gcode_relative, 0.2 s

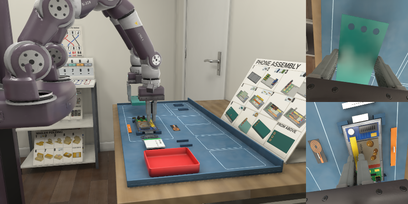R 434 -14 48, 0 0 -100, -100 1 0, 9. L 415 227 77, 0 0 -100, 100 -1 0, 75. Base. Camera 274 -927 324, 18 96 -22, 98 -18 -1

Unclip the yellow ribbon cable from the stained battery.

T1 G91 G1 X0.1 Y0.6 Z-1.9 A0.0 B0.0 C0.0 S9.5
T2 G91 G1 X0.0 Y0.0 Z0.0 A0.0 B0.0 C0.0 S65.2
